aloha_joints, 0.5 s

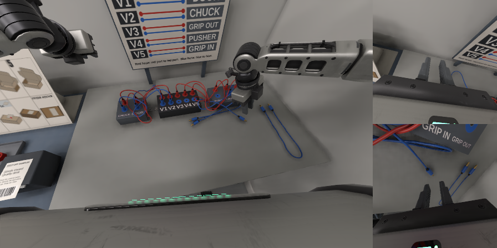R joints 88 45 -103 102 80 -98 -160, 415 -267 81, -11 -36 -92, 64 -74 21, 23. L joints 98 64 -97 114 47 -67 -109, 555 300 238, 75 13 -64, 17 -98 0, 23. Torso joints 425. Base. Head -3 57. Camera 110 -4 465, 54 -3 -84, -6 -100 0
[1.714, 1.115, -1.693, 1.993, 0.825, -1.164, -1.910, 0.21, 1.532, 0.781, -1.802, 1.785, 1.391, -1.704, -2.800, 0.21, 0.425, 0.000, 0.000, 0.000, -0.059, 1.001]

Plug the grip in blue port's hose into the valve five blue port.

[1.713, 1.115, -1.693, 1.993, 0.825, -1.164, -1.910, 0.21, 1.437, 0.752, -1.833, 1.727, 1.298, -1.595, -2.821, 0.21, 0.425, 0.000, 0.000, 0.000, -0.057, 0.998]
